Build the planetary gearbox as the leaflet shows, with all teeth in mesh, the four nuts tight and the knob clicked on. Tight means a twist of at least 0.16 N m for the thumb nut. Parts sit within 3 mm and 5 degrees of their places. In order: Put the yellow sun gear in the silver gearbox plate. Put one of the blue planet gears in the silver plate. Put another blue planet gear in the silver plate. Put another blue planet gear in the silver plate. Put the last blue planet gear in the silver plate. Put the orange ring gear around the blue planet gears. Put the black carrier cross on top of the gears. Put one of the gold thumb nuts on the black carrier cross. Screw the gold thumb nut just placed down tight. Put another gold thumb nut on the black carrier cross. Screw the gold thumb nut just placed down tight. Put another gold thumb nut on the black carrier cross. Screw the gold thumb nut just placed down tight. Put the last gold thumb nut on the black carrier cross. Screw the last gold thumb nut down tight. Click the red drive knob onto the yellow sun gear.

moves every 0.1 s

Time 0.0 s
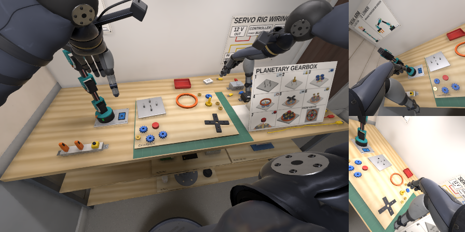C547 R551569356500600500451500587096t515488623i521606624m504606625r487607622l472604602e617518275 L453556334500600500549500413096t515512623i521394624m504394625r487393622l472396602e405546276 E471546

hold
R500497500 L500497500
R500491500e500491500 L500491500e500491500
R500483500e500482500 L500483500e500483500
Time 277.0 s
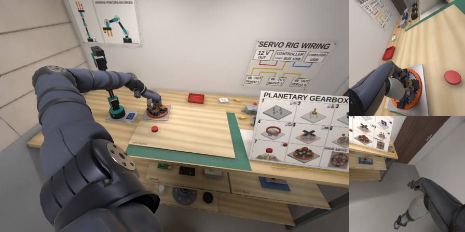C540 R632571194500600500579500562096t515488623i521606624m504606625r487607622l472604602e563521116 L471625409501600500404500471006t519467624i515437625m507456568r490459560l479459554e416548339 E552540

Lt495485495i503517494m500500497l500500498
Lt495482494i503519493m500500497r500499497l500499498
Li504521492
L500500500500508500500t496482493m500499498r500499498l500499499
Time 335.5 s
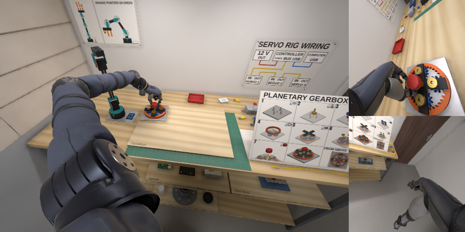C540 R632572194500600500579500562096t515488623i521606624m504606625r487607622l472604602e563521117 L470625426495599513408500460009t515470625i515435625m507457575r490460566l478461559e420557342 E552540

L501500500i501504500
L501500500500506500500t501493498i501505499m500500499
L500500500500514500500t501484496i501512496m500500497r500500497l500499498
L499500501500519500500t502476492i503518493l501500497
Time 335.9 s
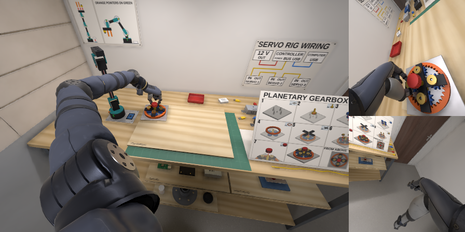C540 R632572194500600500579500562096t515488623i521606624m504606625r487607622l472604602e563521117 L470625426496599513404500473007t516469624i515438625m507456573r490460564l478460558e421559343 E552540

L499500501500521500500i503519492m500500497r500500497l501499497
L500500500499516500500t500478492m500500497r500500497l501499498
Li503520493m500500497r500500497l501500498
L501500499500502500500t497479493m500500497l500500498
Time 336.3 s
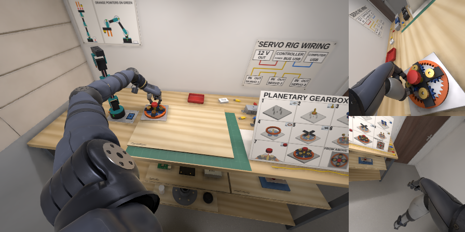C540 R632572194500600500579500562096t515488623i521606624m504606625r487607622l472604602e563521116 L470625426499599513401500490006t519468624i515437625m507456569r490460561l479460555e426566346 E552540

Lm500500497r500500497l500500498
hold
L501500500500505500500t496479493i504521492m500500497r500499497l500499498
L500500501500511500500
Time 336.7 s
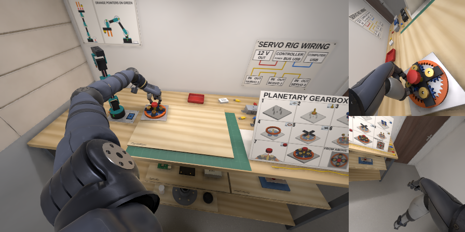C540 R632572194500600500579500562096t515488623i521606624m504606625r487607622l472604602e563521117 L470625426500599514400500495006t519468625i515437625m507456566r490459558l478459553e426567346 E552540

L500500501500511500500m500500497l500499498
hold
Lt493479492m499499498r500499499l500499499
L501500500500501500500
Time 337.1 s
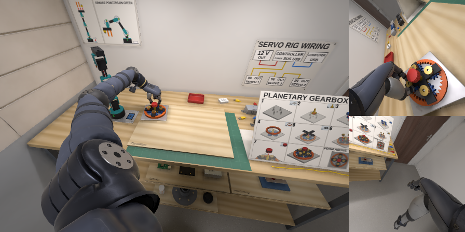C540 R632572194500600500579500562096t515488623i521606624m504606625r487607622l472604602e563521117 L470625426501599514400501502006t520468625i515437625m506456563r490459556l478458551e430570348 E552540

hold
Lt492479492r499498499
L500500500500505500500
L500500500500511500500
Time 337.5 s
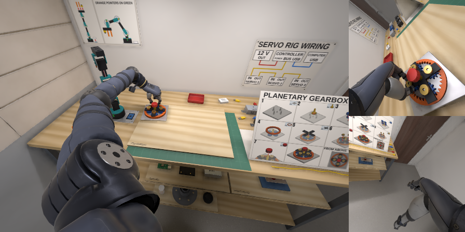C540 R632572194500600500579500562096t515488623i521606624m504606625r487607622l472604602e563521117 L470625426501599514400501507006t520468625i515437625m506455563r490457556l478458551e431570348 E552540

L501500500500511500500t491480492
L501500500500507500500
Lt500481493
Lt510484495
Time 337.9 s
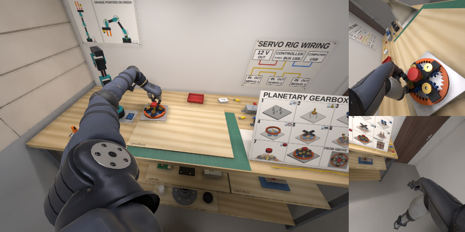C541 R632572194500600500579500562096t515488623i521606624m504606625r487607622l472604602e562521116 L471625427503599514401501515000t507456620i517444623m506455563r490457555l478458551e437572350 E552540

L496499497t511486496
R499499500 Lt507496499i501509496m500500501r500501501
L495500498500499501500t505512504i499495501m500501505r500502505l501502504
Lt504526506i498482503m500501509r501503508l501502506
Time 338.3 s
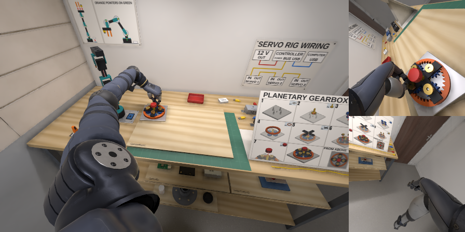C540 R632572195500600500579500562096t515488623i521606624m504606625r487607622l472604602e563521117 L470625427503599514401501515000t511450618i517446622m506456566r490458558l479459553e436572350 E552540

Lt504530506i498480503m500501506r500502508l501502507
Lt505533506r500501505l500501504
L496504499499500501500t508529505m500500502l500501503
R499499501 Lr500500502
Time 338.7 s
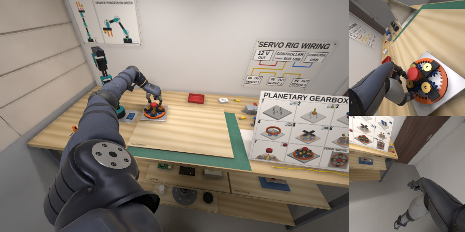C540 R632571195500600500579500562096t515488623i521606624m504606625r487607622l472604602e563521117 L470625426502599513401500515027t516485625i515428625m506457571r490460565l479461559e436572350 E552540

R500500499 L501500501t501500500m500500502
Lt499494499m500500502
Lt498493499m500500502
Lt499496500
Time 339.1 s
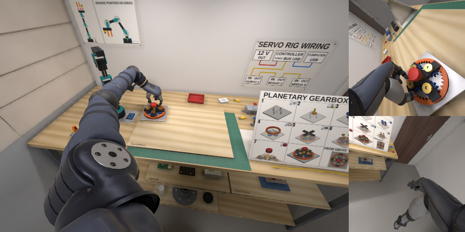C540 R632572194500600500579500562096t515488623i521606624m504606625r487607622l472604602e563521117 L470625427502599513401500515024t515481624i515427625m506457574r490460566l479461560e437572350 E552540

hold
Lt500501500
L500494499t500499500i500501500
L500484500t500493499i500507499m500500499r500500499l500500499
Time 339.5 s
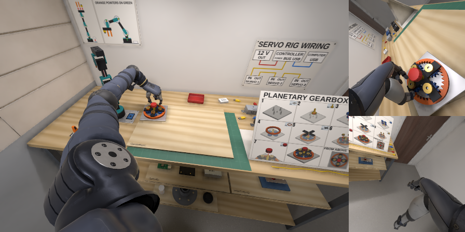C540 R632572194500600500579500562096t515488623i521606624m504606625r487607622l472604602e563521117 L470623426502599513401500515023t515480624i515428625m506457574r490460566l479461560e436572350 E552540

L500476500500497500500t500497500i500502500m500500501r501500500l500500499
L500472500500491499500t500494499i500505499m500499500r500500499
L501475499499483499500t501487497i502512497m500500497r500500497l500499498
L502483497499476499500t500497500i500503500m500499500r499500500l501500500
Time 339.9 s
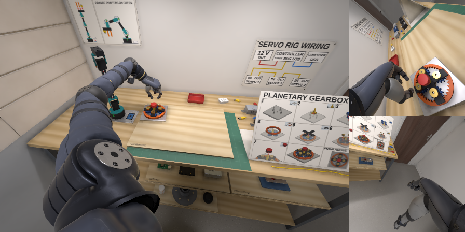C540 R632572194500600500579500562096t515488623i521606624m504606625r487607622l472604602e563521117 L470613426500599513400501497007t516469622i516438623m506457572r490460564l479461558e429567348 E552540

L504490495498471498500t499505501i499495501m500500501r500500501l500500501
L506495493498470497500
L506497492498470497500i499495501l500500501e479464484
L505499492498470498500e485470486
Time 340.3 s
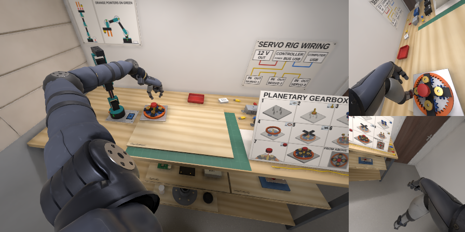C540 R632571194500600500579500562096t515488623i521606624m504606625r487607622l472604602e563521117 L472611423498600509411503455018t515477624i515429625m506456574r490460566l479461560e418552341 E552540

L504499493499469498500
L504501494499469498500
L505500494498470498500
L506499494498471497500
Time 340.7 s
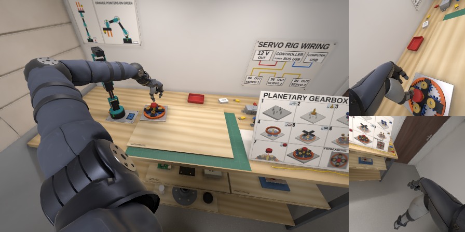C540 R632572194500600500579500562096t515488623i521606624m504606625r487607622l472604602e563521117 L474611420497600506439503421019t515477624i515429625m506456574r490460566l479461560e416541337 E552540

L506500494499471497500
L506501493498470498500
L505502493498469498500
L504503494498469498500
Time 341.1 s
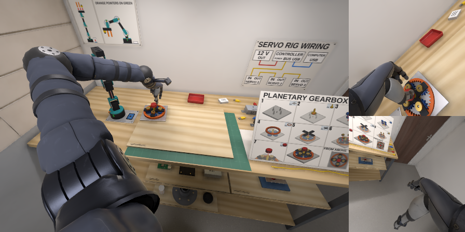C540 R632572194500600500579500562096t515488623i521606624m504606625r487607622l472604602e563521117 L476612417498600503478502402019t515477624i515429625m506456574r490460566l479461560e419535338 E552540

L504506495498469498500
L503509496498469498500
L502516497499475499500
L501524499499485499500
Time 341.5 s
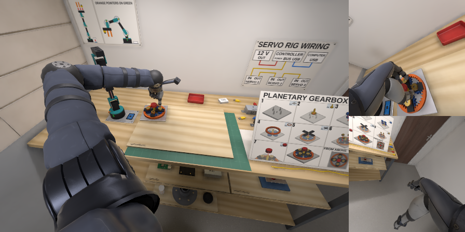C540 R632572194500600500579500562096t515488623i521606624m504606625r487607622l472604602e563521117 L477617415500600500517500401019t515477624i515429625m506456574r490460566l479461560e420545342 E552540

L500527500500493500500
L500524500500497500500
L500515499
L500506499
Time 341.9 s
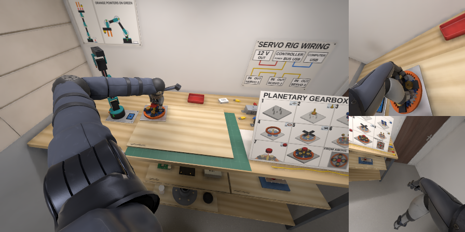C540 R632572194500600500579500562096t515488623i521606624m504606625r487607622l472604602e563521117 L477625416500600500521500402019t515477624i515429625m506456574r490460566l479461560e421556343 E552540

L500503499
hold
hold
Lt500495500i500505500
L499503500
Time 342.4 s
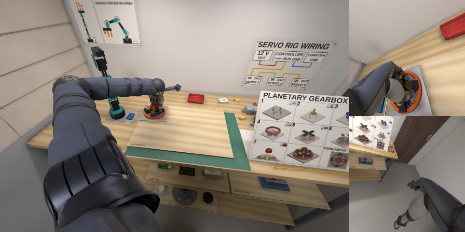C540 R632572194500600500579500562096t515488623i521606624m504606625r487607622l472604602e563521117 L477625416500600500521500402016t515475624i515431626m506456574r490460566l479461560e420556343 E552540

Li500505500
Lt500496500i500506500
L500504499i500505500
Lt500497500i500506500
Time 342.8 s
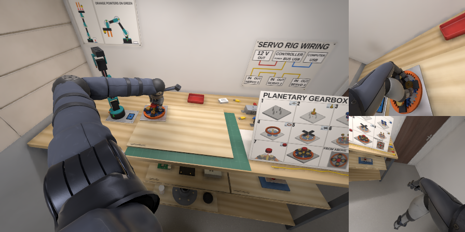C540 R632572194500600500579500562096t515488623i521606624m504606625r487607622l472604602e563521117 L477625416500600501521501402009t515471624i515437626m506456574r490460566l479461560e420556343 E552540

Lt501500500i500502500
L500504500499502499500t501488496i502514495m500500499r500500499l500500499
L499504500499508499500t503475491i505526489m500500497r500500497l501500497
L499503499499515500500t504466485i507533483
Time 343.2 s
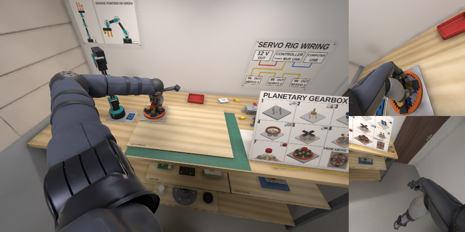C540 R632572194500600500579500562096t515488623i521606624m504606625r487607622l472604602e563522117 L477625416500600501514501401007t516470624i515439625m506456572r490460564l479461558e420553343 E552540

L499503499499519500500m500500497r500500497l501499497
L499503499499518499500i507533483m500500497r500500497l501500497
L499502500499512499500t500468486m500500497r500500497l500500498
L500502500m500500497r500500497l500500498
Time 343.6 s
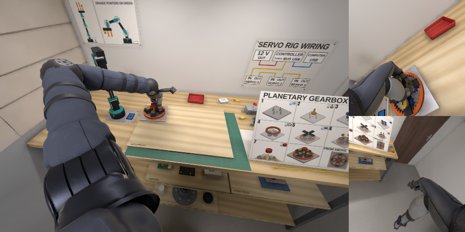C540 R632572194500600500579500562096t515488623i521606624m504606625r487607622l472604602e563521117 L477625416500600500493500400006t520469624i515439625m506456569r491460560l479461555e421543342 E552540

hold
Lt497468486m500500497r500499498l500499498
hold
L500502499500506500500
L499502499500511500500m500500497r499499498l500499499
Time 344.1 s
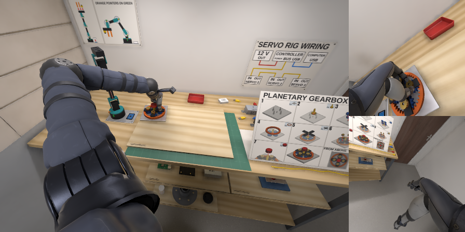C540 R632572194500600500579500562096t515488623i521606624m504606625r487607622l472604602e563521117 L477625416500600500491500400006t520469624i515439625m507456565r491459558l479460552e421543342 E552540

L499502500500509500500
Lt495468486m500499498l500499499
Lr500498499
hold
